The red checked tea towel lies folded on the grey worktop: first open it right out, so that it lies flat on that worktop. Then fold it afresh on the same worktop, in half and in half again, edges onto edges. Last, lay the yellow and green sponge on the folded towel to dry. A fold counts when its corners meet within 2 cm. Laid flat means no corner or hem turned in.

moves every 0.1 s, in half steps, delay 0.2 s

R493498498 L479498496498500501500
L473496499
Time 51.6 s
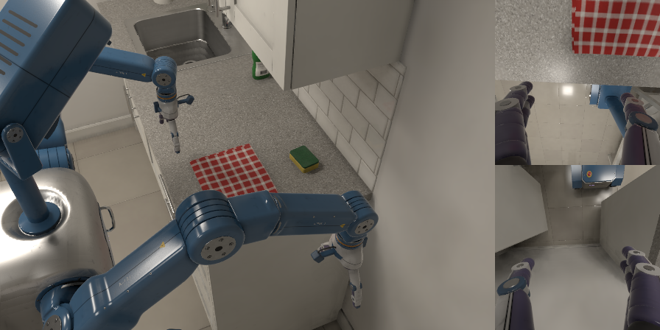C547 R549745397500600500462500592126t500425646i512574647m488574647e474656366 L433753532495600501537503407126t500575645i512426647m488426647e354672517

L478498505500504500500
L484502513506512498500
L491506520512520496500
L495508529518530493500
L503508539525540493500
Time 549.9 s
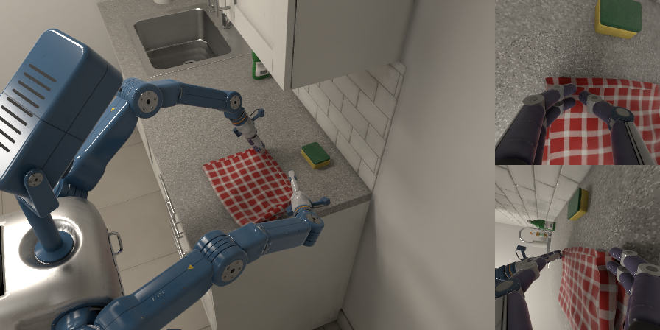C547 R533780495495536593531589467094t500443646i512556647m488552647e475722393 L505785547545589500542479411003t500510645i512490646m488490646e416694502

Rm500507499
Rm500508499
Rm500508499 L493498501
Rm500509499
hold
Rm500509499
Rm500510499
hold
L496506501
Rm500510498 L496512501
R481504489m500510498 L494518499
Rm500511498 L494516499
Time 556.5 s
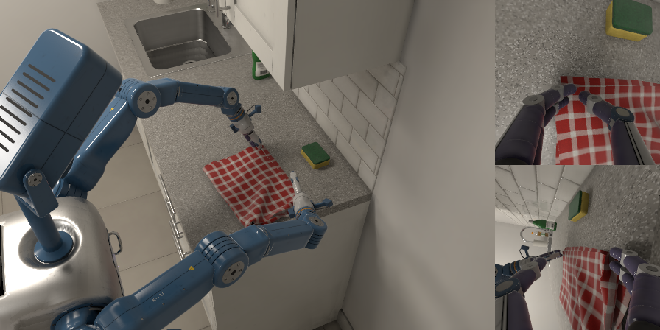C547 R534779493495535593531589468096t500443646i512556647m488558647e476721392 L502783551543590504546482413007t500510645i512490646m488482649e416693502

L516484482514476511500
L516488485513476510500
Rm500514497 L513496487512478508500
Rm500514496 L511496488513480507500
L511496488513480507500
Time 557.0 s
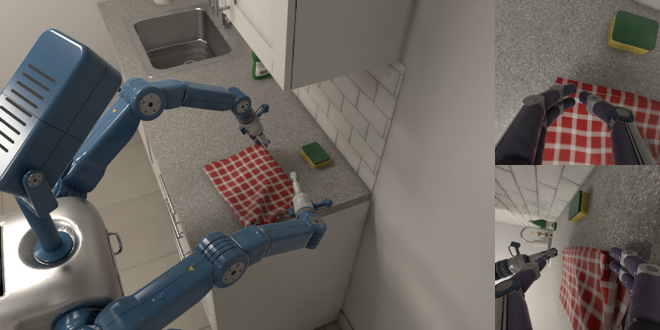C547 R534779493495535593531589468096t500443646i512556647m488557647e476721392 L507779548533592522562496422003t500510645i512490646m488490647e423690493

Rm500513496 L511496488512480506500
L508498491511482504500
Rm500513497 L505500493510486502500
Rm500513497
hold
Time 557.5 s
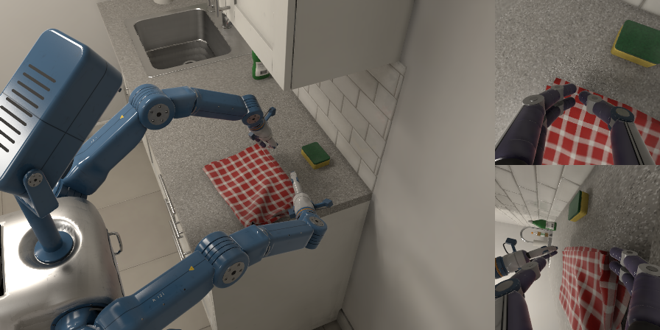C547 R534779493495535593531589468096t500443646i512556647m488557646e476721392 L511778545524590535574507433003t500510645i512490646m488490647e429691486

hold
Rm500512497 L493498501505510506500t500512501i500489501m500489500
L493500503508524514500t500514501i500487501m500487500
L491500505514540524500t500512500i500488500
Rm500512498 L489500506518550529500
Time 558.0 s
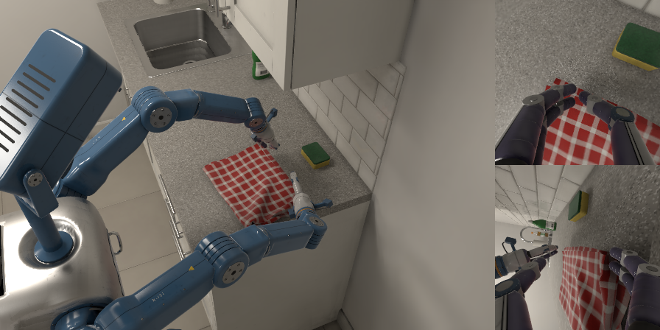C547 R534779493495535593532589468096t500443646i512556647m488557646e476721392 L511778545522590538571511431012t500515646i512486647m488486647e430691486

L488498507521556532500
L488498507519558533500
L489500509519558536500
L488500507519556536500
L488500507517556537500
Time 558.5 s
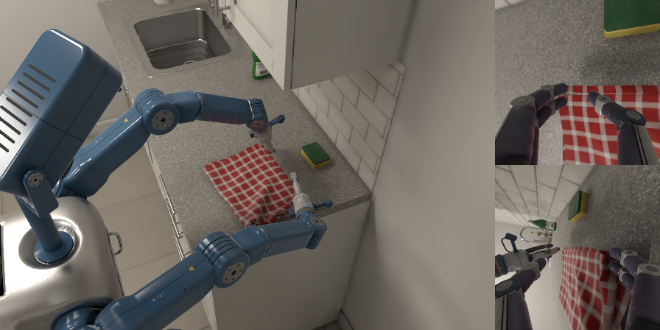C547 R534779493495535593531589468096t500443646i512556647m488556646e476721392 L510778548517589542527537411030t500524645i512477646m488477647e431693485

L486500508517556537500
Rm500511498 L485502507515556537500
L484504505513556538500
L484506505513556541500
L483510504512556544500
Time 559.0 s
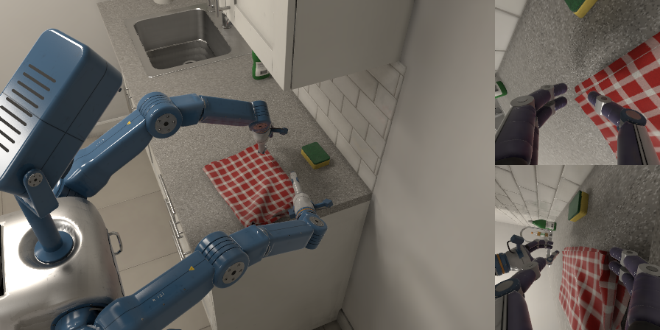C547 R534779493495535593532589468096t500443646i512556647m488556647e476721392 L509778550512587548468549419030t500524645i512477646m488477647e433695484

L483514504511554542500
Rm500511498 L480518504510554544500
L477522503508554545500
Rm500510498 L476524502508554545500
L474528503508554548500
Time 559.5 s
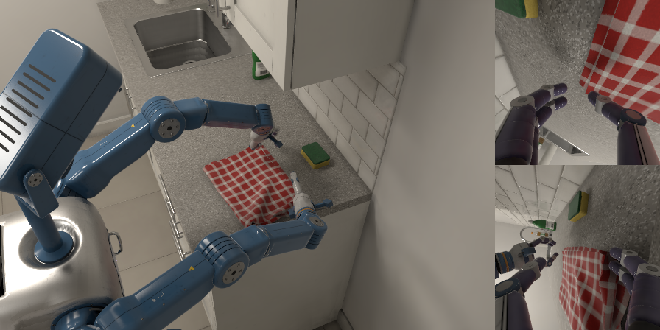C547 R534779493495535593531589468095t500443646i512556647m488556647e476721392 L508780553505585553419534452030t500524645i512477646m488477647e435699484

L474530503505552547500
L476526502504542540500
L478522498502530532500
L478518495499516518500
L478514492499506508500
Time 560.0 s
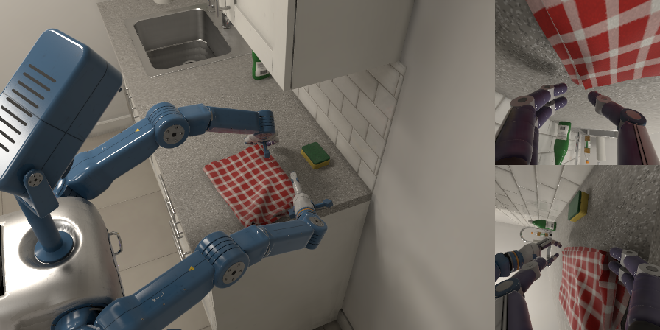C547 R534779493495535593532589468095t500443646i512556647m488556646e476721392 L506784555498582557400502493030t500524645i512477646m488477647e437704484

hold
hold
L481518489
L480524491
L480530491
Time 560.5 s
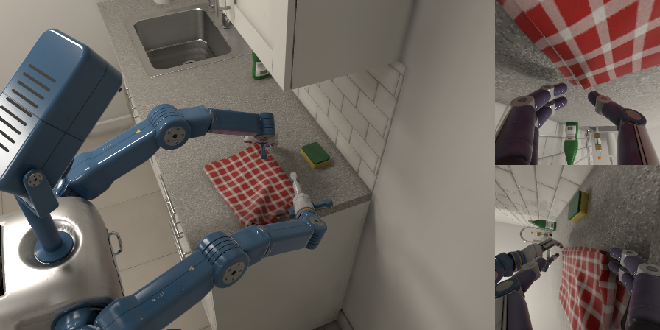C547 R534779493495535593532589468095t500443646i512556647m488556647e476721392 L506785555498582557400498498030t500524645i512477646m488477647e437705484

L478528492
Rm500510499 L480526491
L480522491
L481518492
L481514492
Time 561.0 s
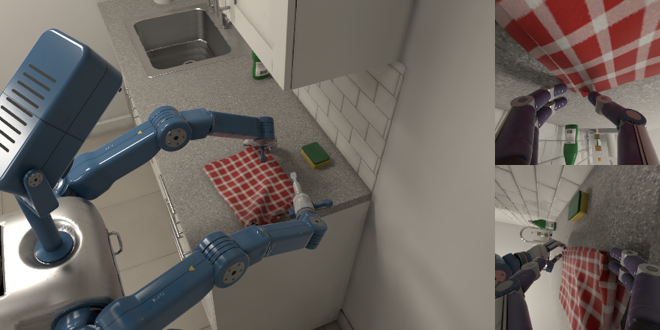C547 R534779493495535593532589468095t500443646i512556647m488556647e476721392 L505789555497582557400498498030t500524645i512477646m488477647e438707484

hold
Rm500509498 L477510490
R480510488 L477510490500500503500
L477508490
L477506490i500500501
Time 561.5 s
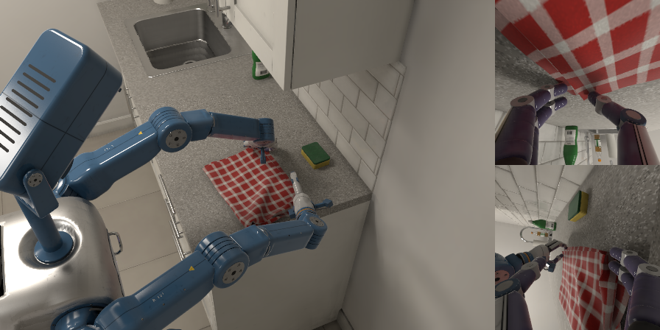C547 R534779493495535593532589468095t500443646i512556647m488556647e476721392 L505790555498582557400498498030t500524645i512477646m488477647e437706484

L477506493
L477504493
L479504494500498500500i500501500
L481504492
Rm500510498 L482502494
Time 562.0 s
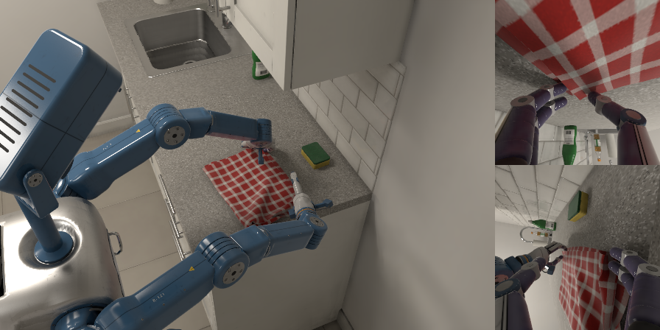C547 R534779493495535593531589468095t500443646i512556647m488555647e476721392 L503790554498582557400498498030t500524645i512476647m488477647e436703485

L483502495i500501499
Rm500510497 L483502495
hold
L487500497501500502500i500501500
L489500499
